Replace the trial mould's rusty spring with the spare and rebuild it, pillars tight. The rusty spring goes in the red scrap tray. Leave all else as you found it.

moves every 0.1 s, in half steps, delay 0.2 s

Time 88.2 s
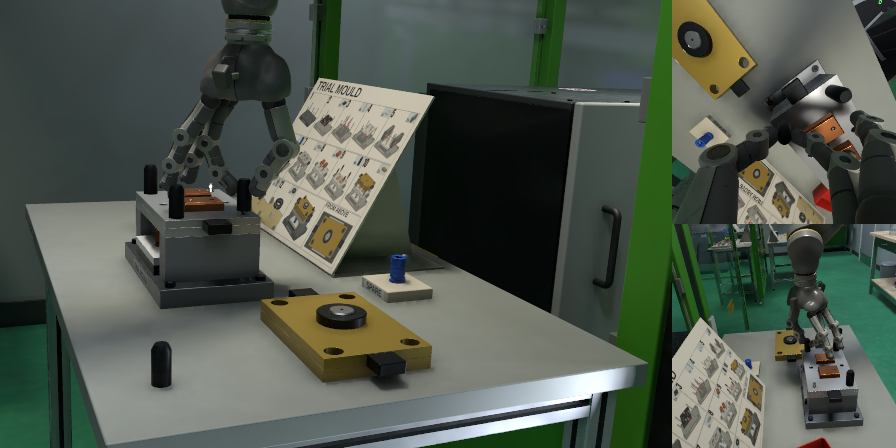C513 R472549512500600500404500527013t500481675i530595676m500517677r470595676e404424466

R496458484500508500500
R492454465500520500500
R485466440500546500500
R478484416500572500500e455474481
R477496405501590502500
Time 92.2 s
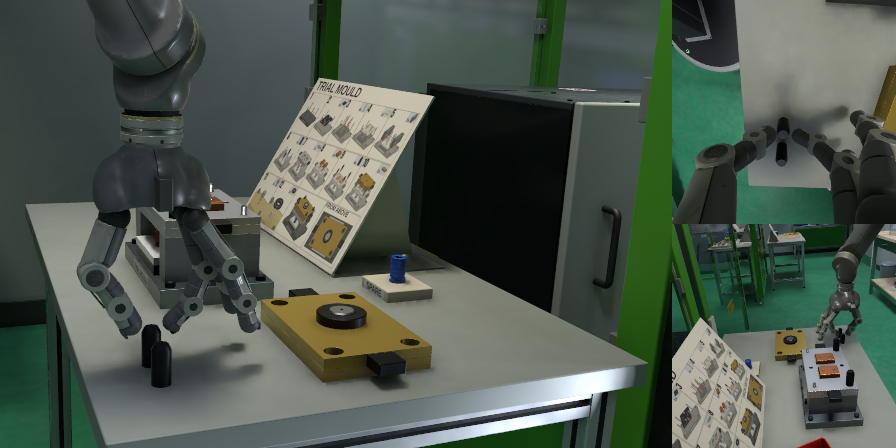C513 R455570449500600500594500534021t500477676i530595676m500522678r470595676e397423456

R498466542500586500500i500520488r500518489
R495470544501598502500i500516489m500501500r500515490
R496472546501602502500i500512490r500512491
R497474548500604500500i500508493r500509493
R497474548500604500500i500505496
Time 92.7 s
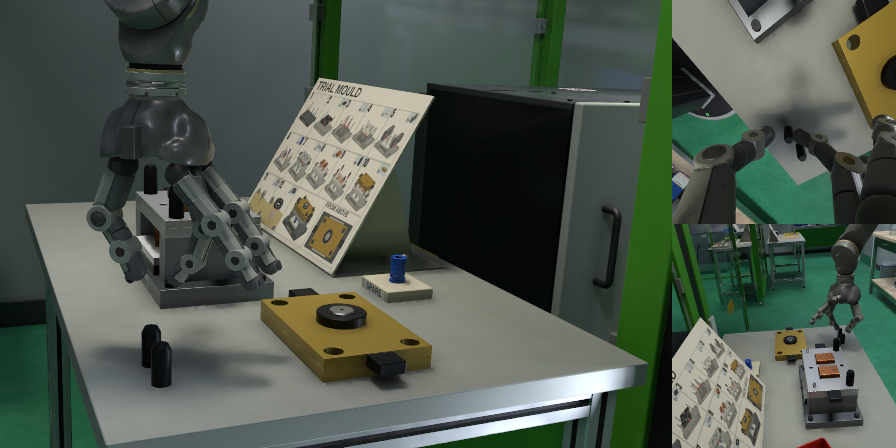C513 R455562459500600500591500459024t500475676i530619661m500523678r470619662e395414471

R496474546501604502500r500502498e493480557
R496474546501604502500e491482553
R496474546500602500500r500501499e489484554
R496474546500600500500r500503497
R498474545500598500500
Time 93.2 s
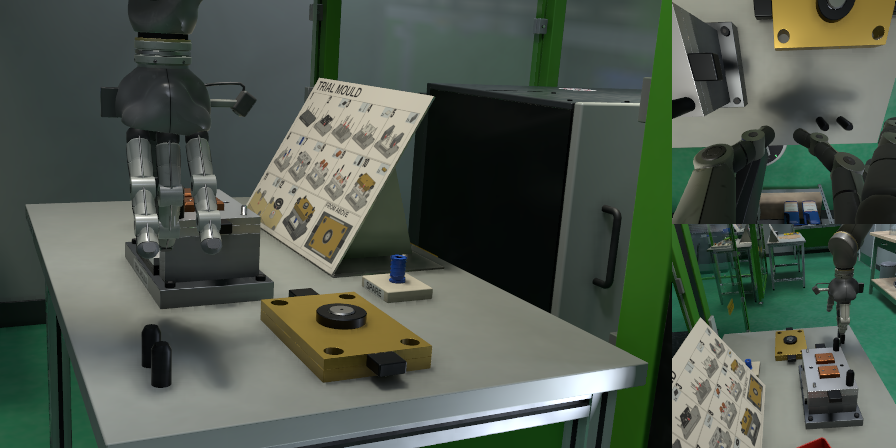C513 R454555472500600500514500401024t500475676i530625657m500523678r470622660e393408488

R498476545501598502500
R498476545501598502500
R496476546498598501500
R495476544498596501500
R497476543500596500500e479492537
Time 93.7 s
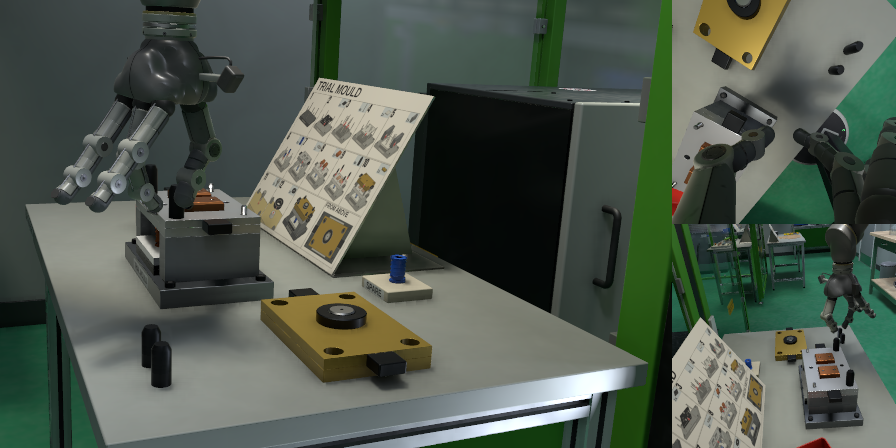C513 R453547486500600500421500438024t500475676i530624657m500523678r470622659e389405503

R498478542500594500500e480492534
R497480543500594500500e482494538
R496486546500588500500e483498544
R497496548500570500500e489506554
R496510541501548502500e500514557
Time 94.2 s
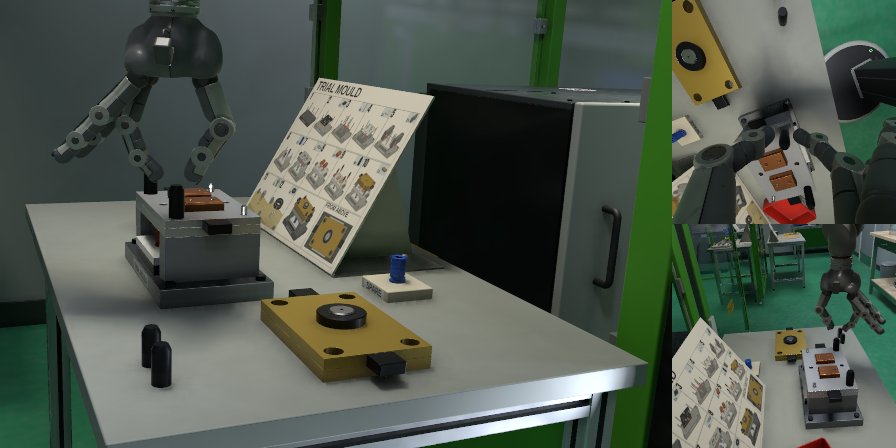C513 R452542498500600500402500521024t500475676i530624657m500523678r470622659e383403514

R498530526501524502500e516520549
R499542510e525524536
R500538500500500500500e523520524
R500524500
R500510500
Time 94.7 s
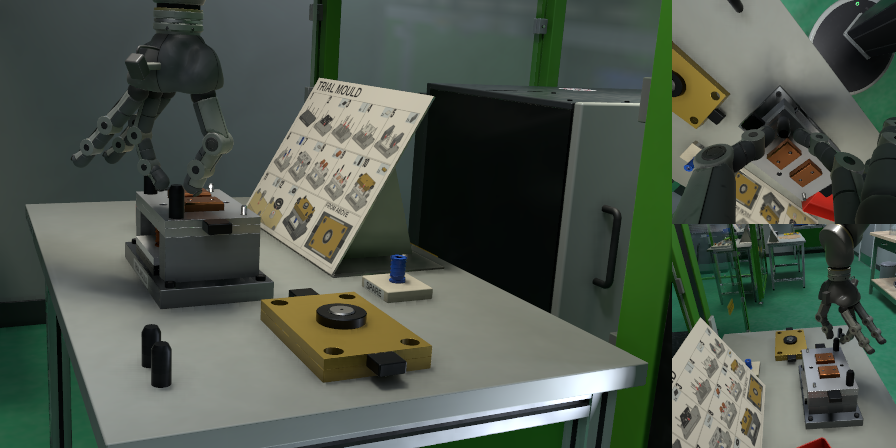C513 R451550503500600500407499538024t500475676i530624657m500523678r470622659e387409526

hold
hold
R500500500
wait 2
Rt500502500m500498500r500503497
Rt500505500m500495500e499504514
R500500500500498500500
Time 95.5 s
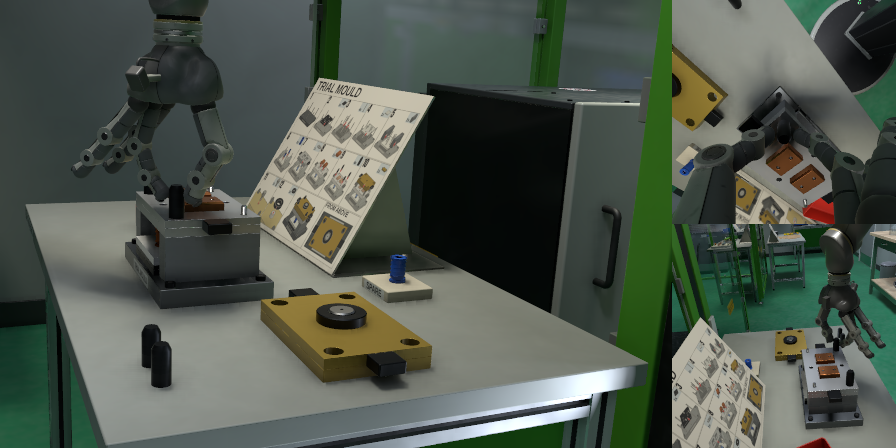C513 R451551503500600500407500537024t500475676i530624657m500523678r470622659e388409526

R500500500500494500500t500505500m500495500r500503497
R500500500500484500500t500501500m500499500e499500503
R500500500500466500500t500511496i500498501m500483493r500501499
R500500500499432498500t500522489i500495504m500466482r500498501
R500500500499404498500t500531484i500493506m500455473r500495504
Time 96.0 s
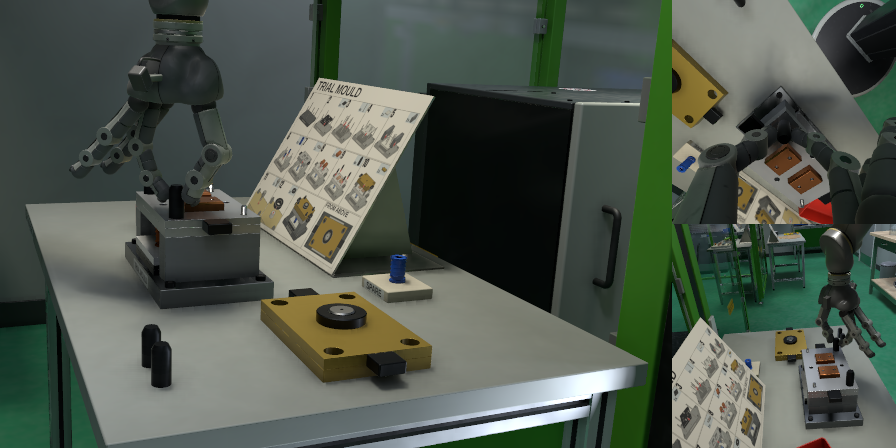C513 R451551503500600500404500528017t500479676i530624657m500519678r470621660e388410527

R500498500500392500500i500492506m500457474r500493505
R500498500500388500500i500492506m500456474r500495504
R500498500500390500500i500492506r500497502
R500498500500390500500i500492505r500499500
R500498500500390500500i500492505
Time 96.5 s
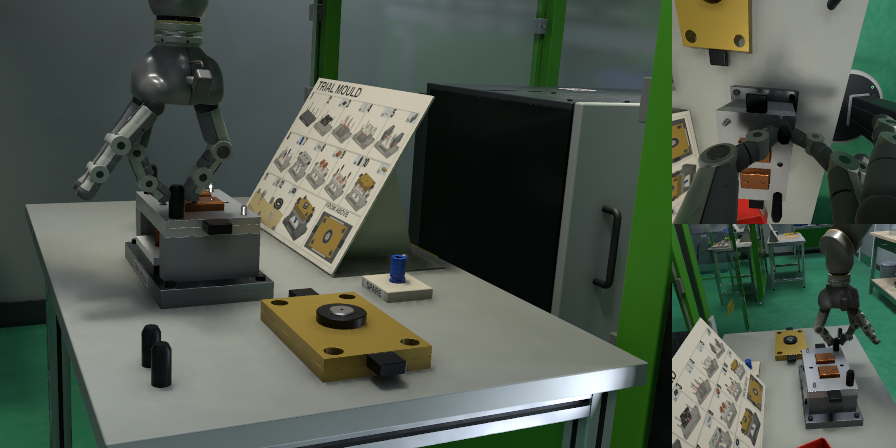C513 R451551503500600500422500438013t500481675i530614666m500517677r470609670e388407517

R500496500502390499500i500492505e499492457
R500498500502390499500i500492505
R500498500500390500500
R500496500500390500500
R500496500501390502500
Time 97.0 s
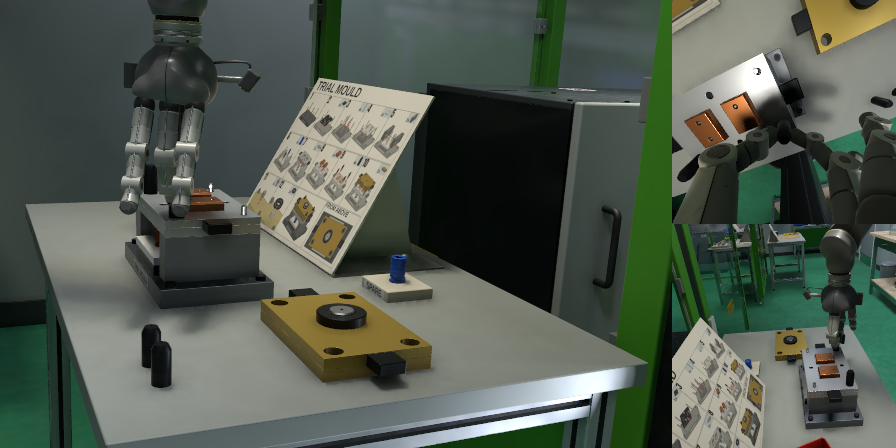C513 R451551503500600499527499404013t500481675i530601674m500517677r470602674e388405507

R500498500503390501500
R501498502502390499500
R501496502500390500500
R501496502501390502500e502502462
R501498502501392502500
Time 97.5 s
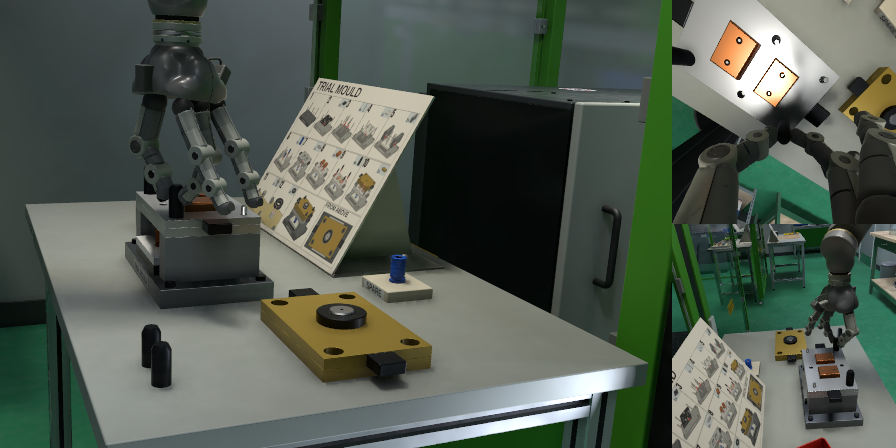C513 R451551503501600500595499468013t500481675i530599675m500517677r470602674e389405499

R500498500500390500500
R500496500500390500500
R499496503501390502500
R498498501501390502500
R498498501500390500500
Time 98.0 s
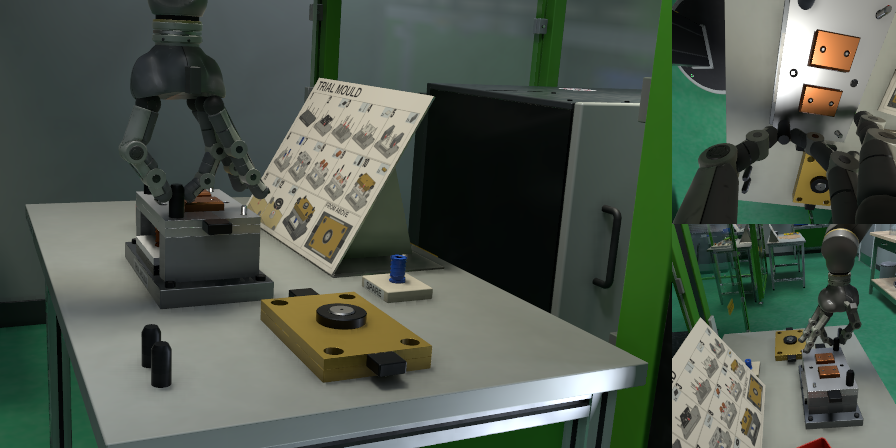C513 R451551503500600500566500575013t500481675i530599675m500517677r470602674e389406490

R498496501500390500500
R498496501500390500500
R498498501500390500500
R498498501498390501500
R500496500498390501500e502510462
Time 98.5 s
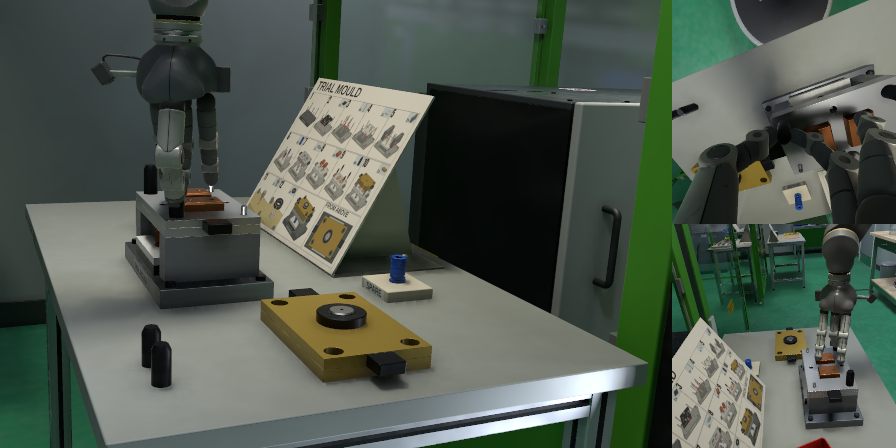C513 R451551503500600500476500597013t500481675i530599675m500517677r470602674e389407481

R500496500500392500500
R500498500500396500500
R500496500500402500500e501512461
R500496500500434500500
R500498500502474499500
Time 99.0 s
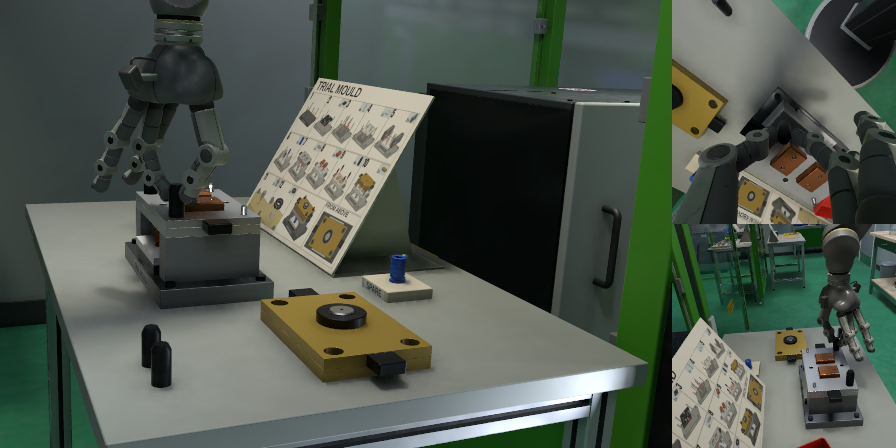C513 R451551503500600500404500529013t500481675i530599675m500517677r470602674e390411471

hold
hold
hold
Rt500527487m500460477r500506497
R500496500499504498500t500512495m500480492r500502499
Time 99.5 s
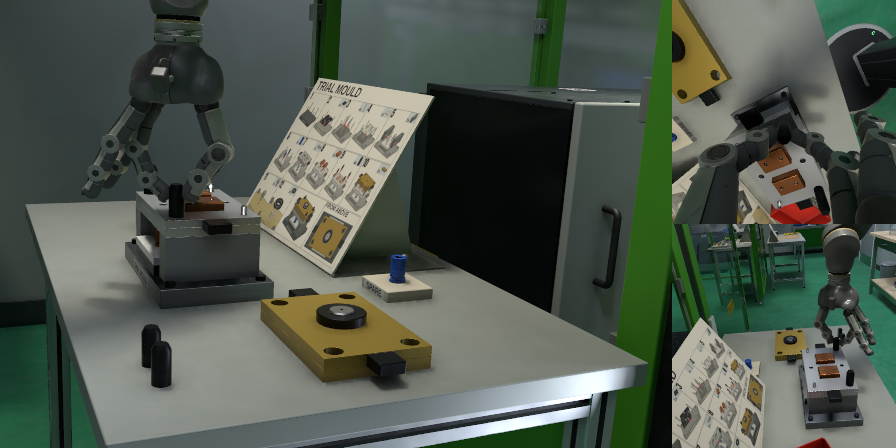C513 R451551503500600500400500508013t500481675i530599675m500517677r470602674e390411469

R500496500499516498500t500499500m500500501r500499500
R500498500500534500500t500498500m500501500
R500498500500566500500t500498500m500502500r500498501
R500500500500594500500
R500500500500606500500t500499499i500505497m500501499r500504498
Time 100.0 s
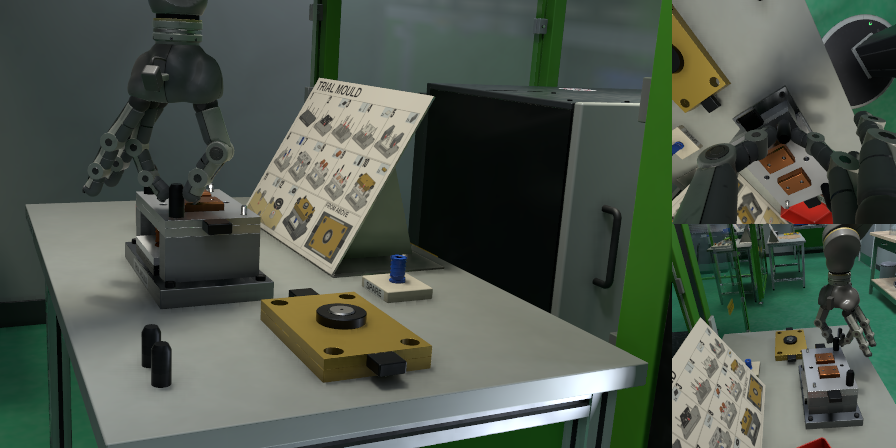C513 R451550503500600500404500528018t500478676i530599675m500519678r470602674e390410472

R500500500500610500500r500504498
R500500500500610500500t500499500i500504498
R497498499498610501500
R498498501500610500500
R500500500500610500500i500509494m500501500r500509494e499496523
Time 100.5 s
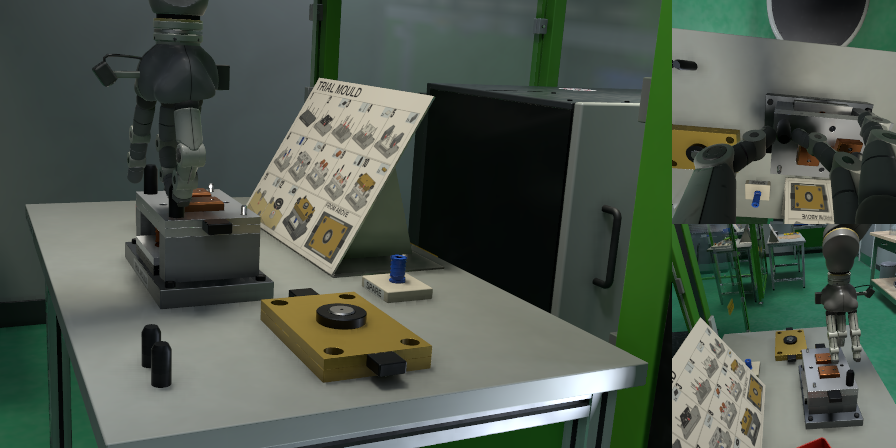C513 R451550503500600500486500599020t500477675i530604672m500521677r470607671e389407482

R499500498500610500500i500511492
R499500498500610500500r500508494
R498500501500610500500t500499500i500508494r500506495
R501500502500610500500i500508494m500501501r500509492
R500500500500610500500i500508494r500509492
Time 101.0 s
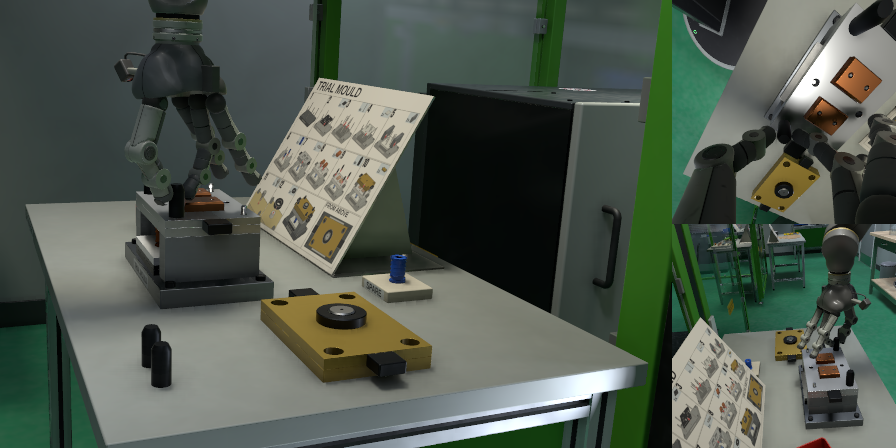C513 R451550503500600500580500560022t500477675i530615664m500521677r470613667e389405490

R500498500500610500500i500506495
R500498500500610500500r500508493
R500500500500610500500
R500502500500610500500i500502498r500507494
R500500500500610500500r500507494
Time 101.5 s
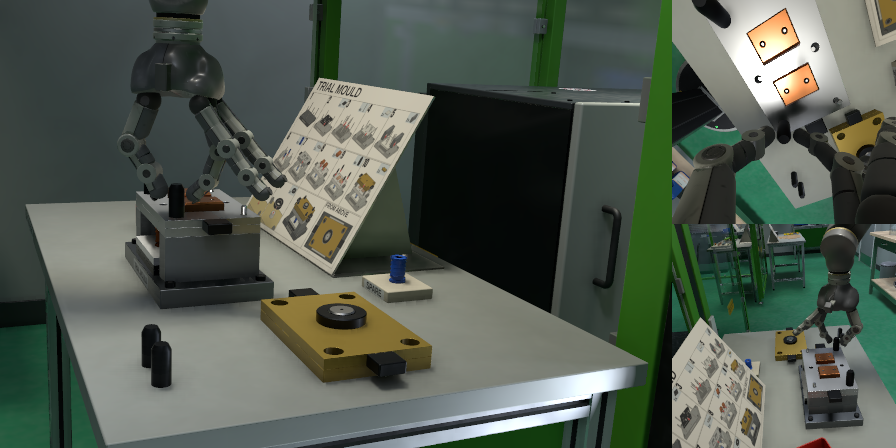C513 R451550503500600500591500458024t500476675i530623659m500523678r470617663e388405499

R498500501500610500500
R498500501500610500500i500503497e498500526
R500500500500610500500r500504497
R500500500500608500500
R500500500498610501500
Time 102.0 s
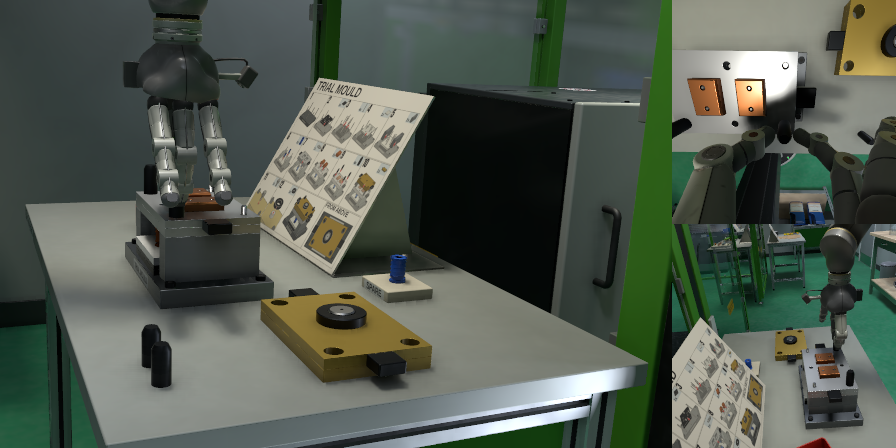C513 R451550503500600501506501400024t500476675i530623659m500523678r470623658e388405507

R500500500498610501500r500501499
R501500502499610498500
R500500500499610498500e497506531
R500500500500610500500
R500500500500610500500
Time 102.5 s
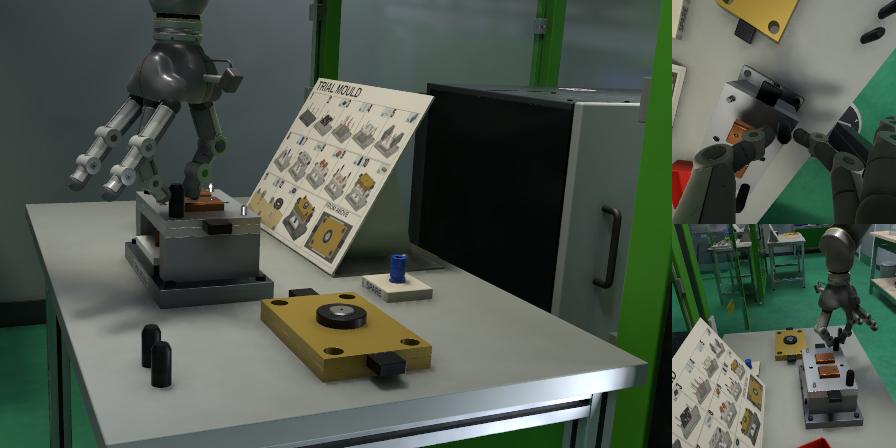C513 R451550503500600500422500438024t500476675i530622659m500523678r470625657e388406517

R500500500498608501500
R500500500498604501500
R500500500500568500500
hold
R499500498500502500500
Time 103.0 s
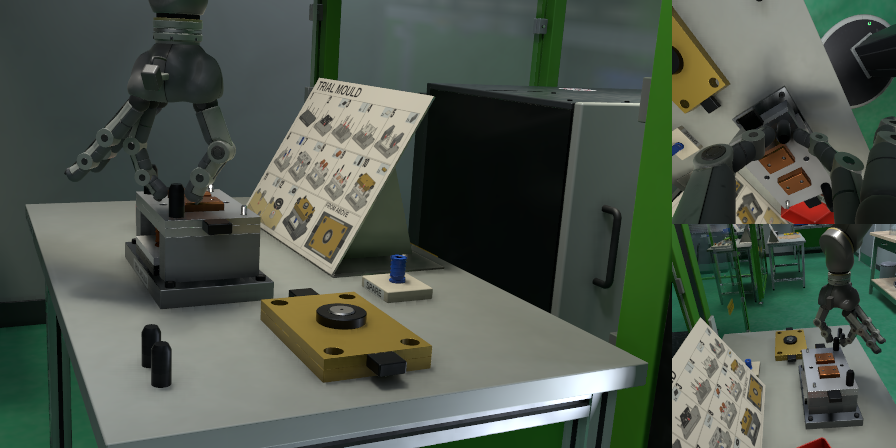C513 R451550503500600500406500533024t500476675i530622659m500523678r470625657e387410528

hold
Rt500502501i500502498m500496500
Rt500504501m500495500
R502500499500498500500t500504500m500495500
Rt500506500i500503497m500495500e499502507
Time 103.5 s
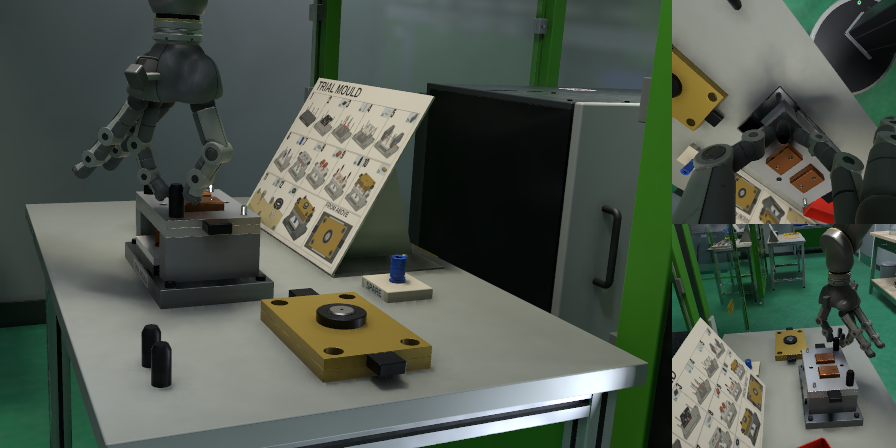C513 R451550503500600500407500537021t500476676i530622660m500521678r470625657e387410528

R500500500500496500500t500503499m500494498r500499501
R500500500500484500500t500510496i500500499m500483493r500494505
R500500500500468500500t500516493i500497503m500473487r500493506
R500500500500436500500t500519492i500494505m500471486r500492506
R500498500500406500500i500493505m500471486r500492506
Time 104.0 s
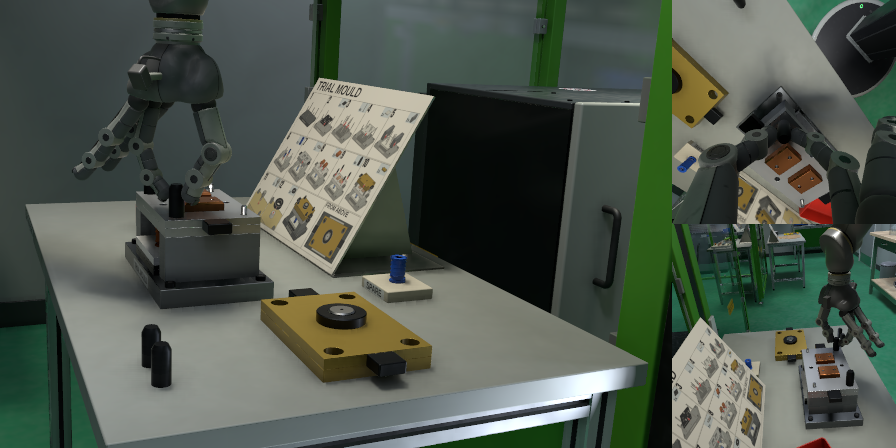C513 R451550503500600500404500528015t500480676i530619662m500518678r470622659e388410527

R500498500500392500500i500493505r500492506
R500498500500390500500i500494504r500492505
R500498500500390500500i500494504r500492505
R500498500502390499500i500494504r500492505
R500498500502390499500i500495503r500492505
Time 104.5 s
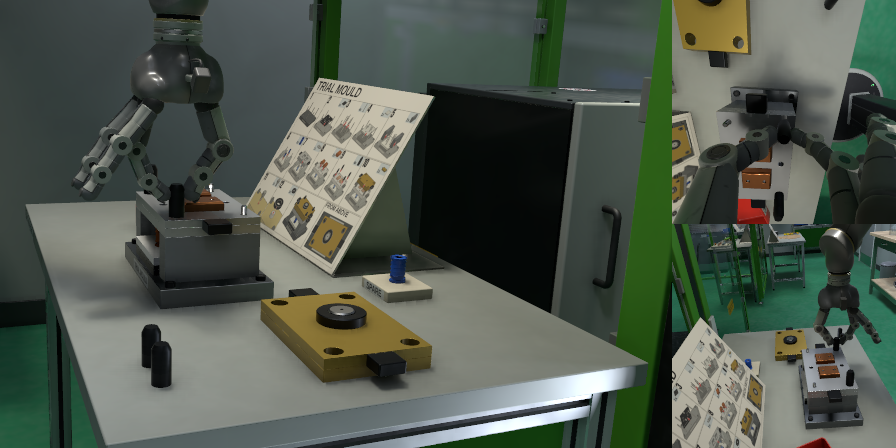C513 R451550503500600499420499440014t500480676i530610669m500517678r470609668e388407517

R500498500500390500500r500492505
R500498500500390500500i500498501r500492504
R500498500500390500500i500497501
R500498500500390500500
R500498500501390502500i500497501r500498501
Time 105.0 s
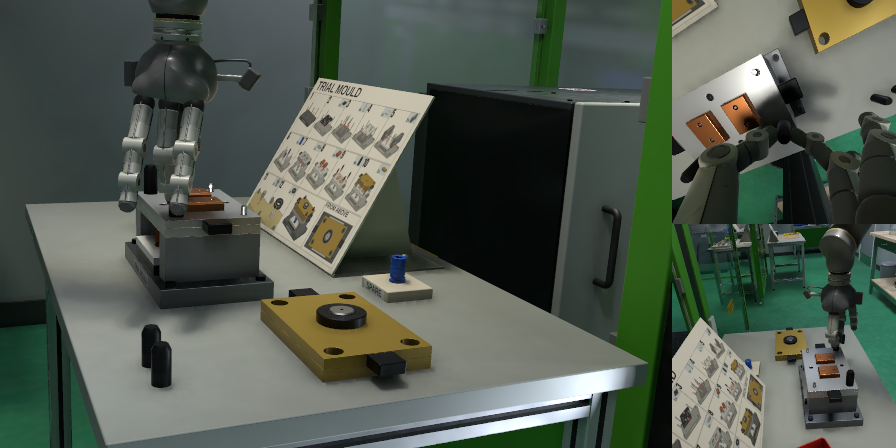C513 R451550503500600499525499403014t500480676i530603673m500517678r470597675e388405508

R500498500501390502500i500495502
R500498500502390499500
R500498500502390499500i500495502r500499500e501498461
R501498502500390500500
R501498502501390502500
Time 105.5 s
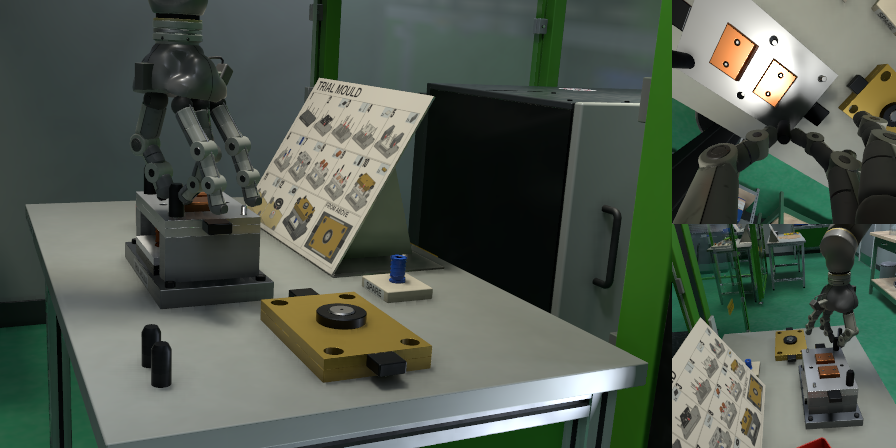C513 R451550503501600500597500476014t500480676i530597675m500517678r470595676e388405499

R500498500501390502500
R500498500500390500500
R500498500500390500500
R500498500500390500500
R500498500500390500500
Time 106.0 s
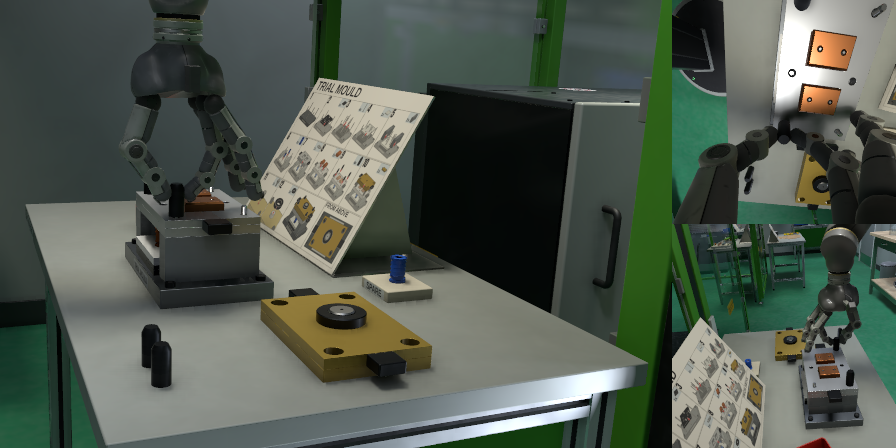C513 R451550503500600500568500573014t500480676i530595676m500517678r470594676e389405491

R498498501500390500500
R498498501500390500500
R500498500500390500500
R500498500500390500500
R500498500500390500500e502510462
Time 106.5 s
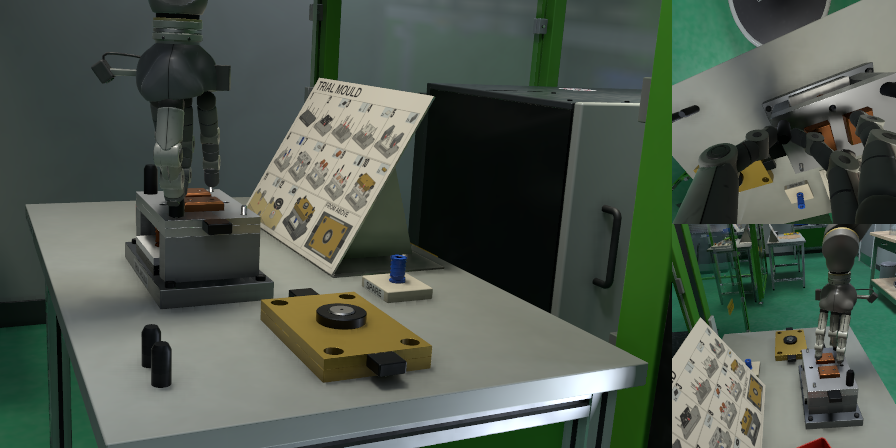C513 R451550503500600500468500595014t500480676i530595676m500517678r470594676e389407482

R500498500500390500500
R500498500500396500500
R500498500500404500500e501514461
R500498500500428500500
R500498500500468500500
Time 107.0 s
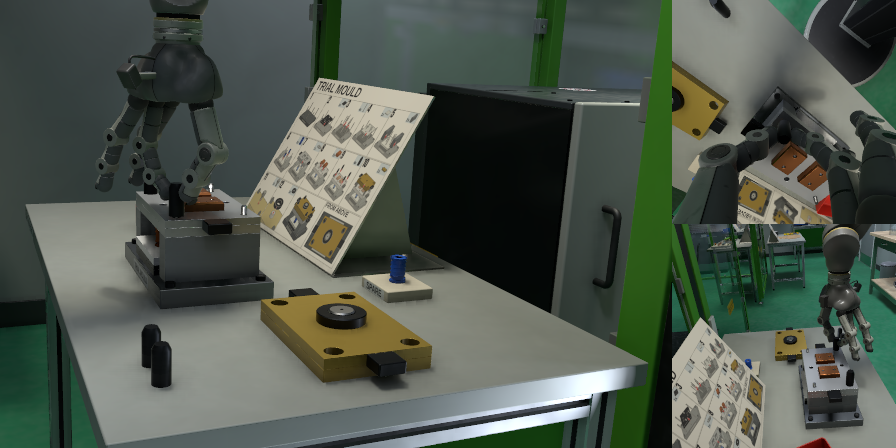C513 R451550503500600500403500522014t500480676i530595676m500517678r470594676e390410472

hold
hold
hold
hold
R500496500
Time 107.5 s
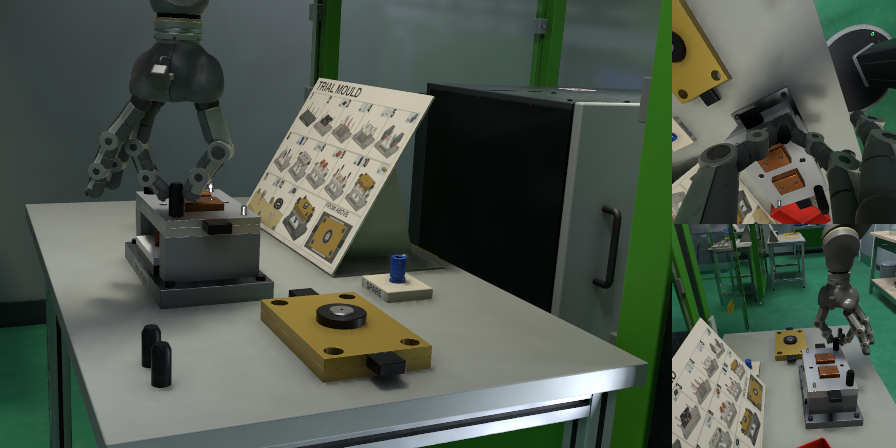C513 R451550503500600500400500509014t500480676i530595676m500517678r470594676e390411470

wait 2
Rt500509496m500485494
R500496500499504498500t500500501m500499500
R500496500500516500500t500498500m500501500
R500498500500534500500t500497500m500502500
R500500500500566500500t500497499m500502499
R498500501500592500500
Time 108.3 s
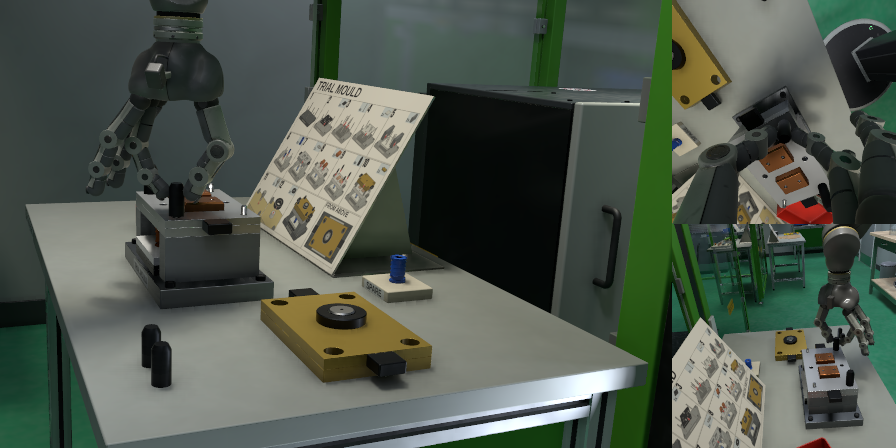C513 R451550503500600500402500522019t500478676i530595676m500520679r470594676e390410472

R500498500500606500500
R499500498500610500500i500507497m500501500r500507497
R500500500500610500500i500516491r500516491
R498500501500610500500i500517491r500517491e499492528
R500498500500610500500i500516490r500516490
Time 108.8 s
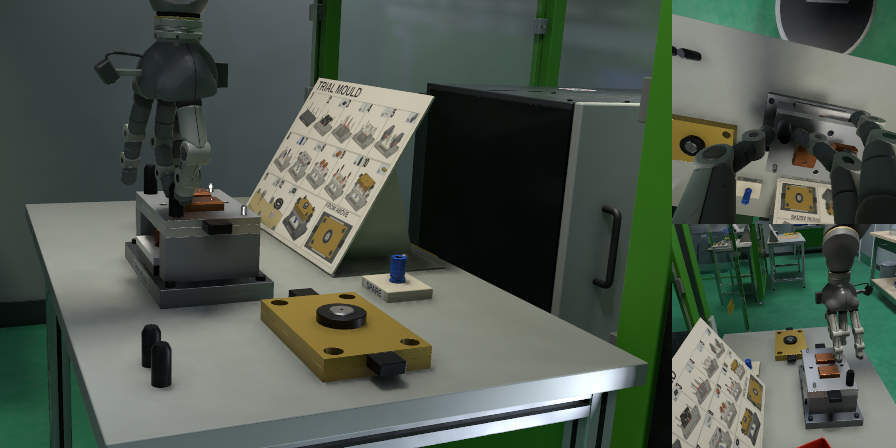C513 R451550503500600500465500594022t500476675i530601673m500521678r470601673e389407481

R500498500500610500500i500514490r500514490
R500500500500610500500i500511491r500511491
R498500501500610500500r500508493
R500500500500610500500i500504496
R500500500500610500500
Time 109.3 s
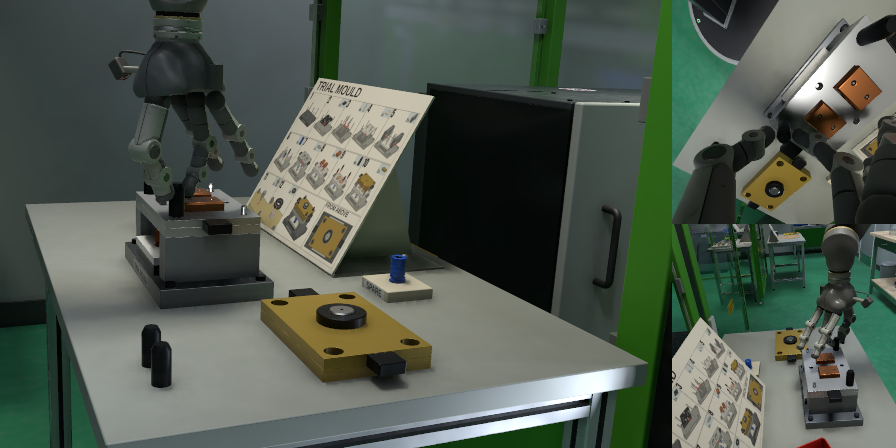C513 R451550503500600500573500568022t500476675i530623658m500521678r470623658e388405489

R500500500500610500500r500501499
R500500500500610500500
R500500500500610500500e498500522
R498500501500610500500
R497500499500610500500
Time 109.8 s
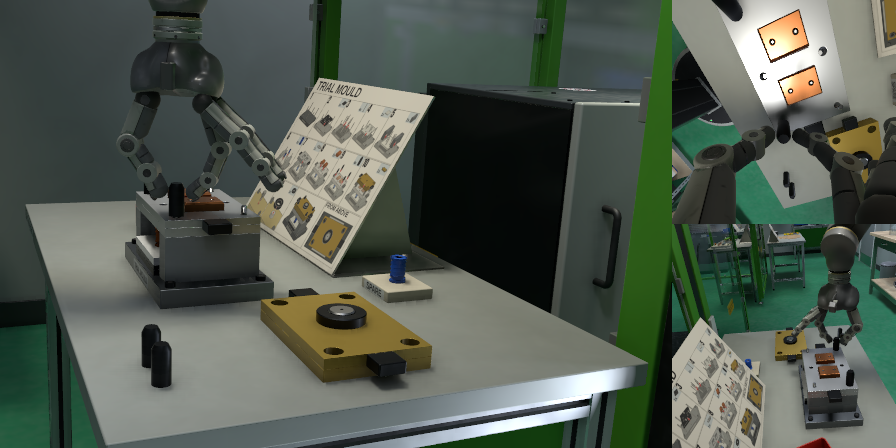C513 R451550503500600500595500468022t500476675i530624657m500521678r470624657e388405497

R500498500500610500500
R501500502500610500500
R500500500500608500500
R500500500500610500500
R500500500500610500500
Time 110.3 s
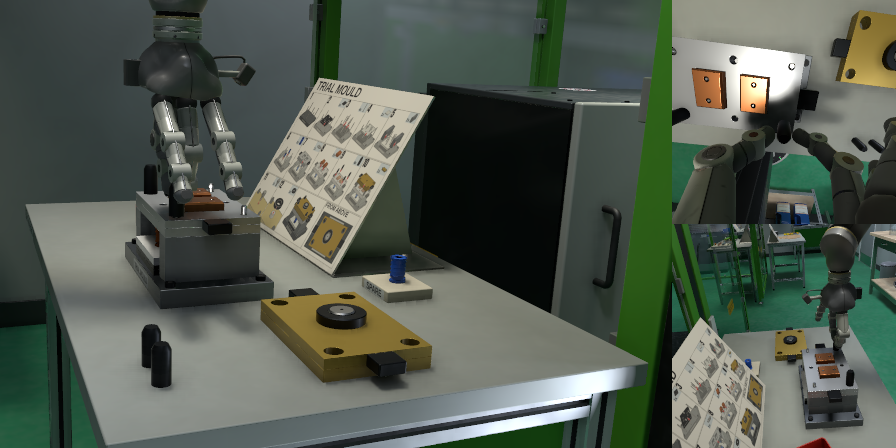C513 R451550503500600500528500404022t500476675i530624657m500522678r470624657e388405506

R500500500500610500500
R500500500500610500500
R500500500498608501500e499504530
R500500500498608501500
R500500500500610500500
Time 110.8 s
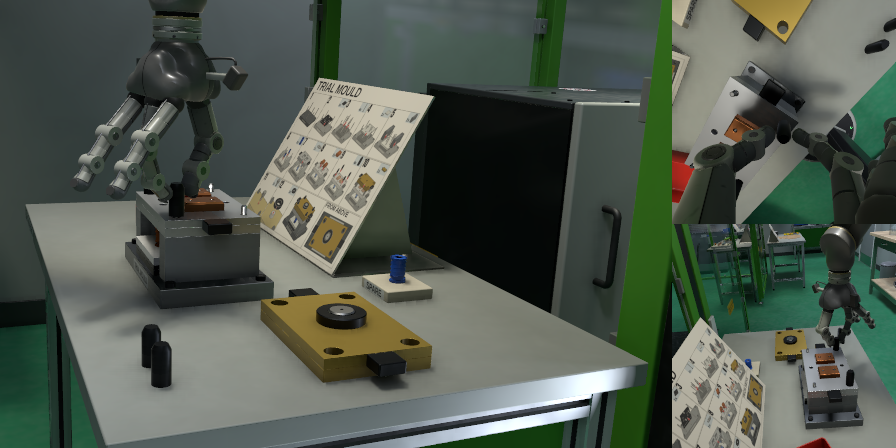C513 R451550503500600500422500438022t500476675i530624657m500522678r470624657e387406515

R500500500500610500500
R500500500498610501500
R500500500498604501500
R501500502499566498500
R500500500499524498500
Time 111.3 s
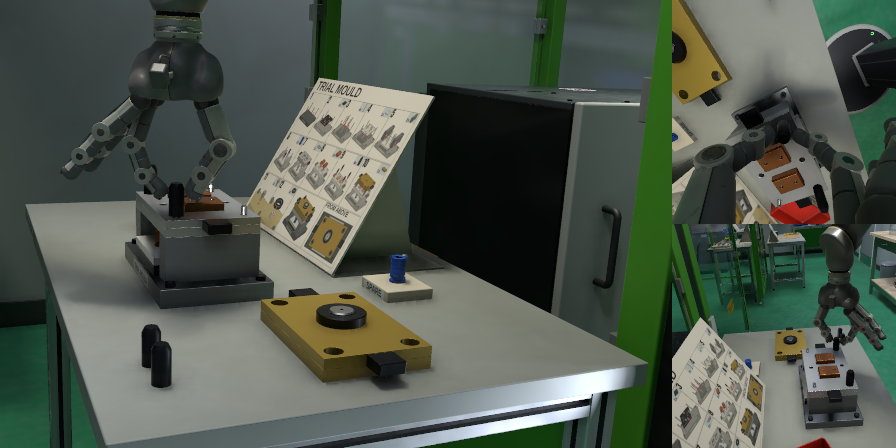C513 R451550503500600500404500527022t500476675i530624657m500522678r470624657e387409526

hold
hold
hold
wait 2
R498502501
hold
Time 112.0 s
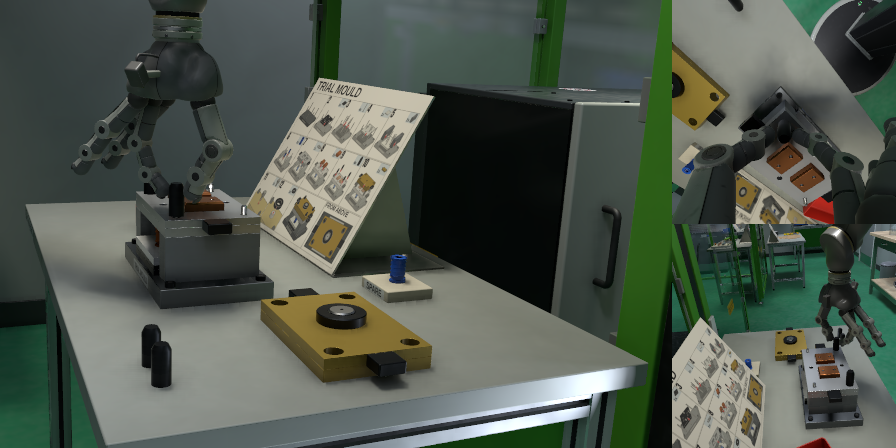C513 R451550503500600500407500537022t500476675i530624657m500522678r470624657e387409528

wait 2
Rt500504500m500496500
hold
R500500500500498500500m500496500e502504508
R500500500501496502500t500499500m500499500e501506511
R500500500500484500500t500506498i500498502m500490496r500498502e501502502
R500500500500464500500t500513495i500496504m500480492r500496504
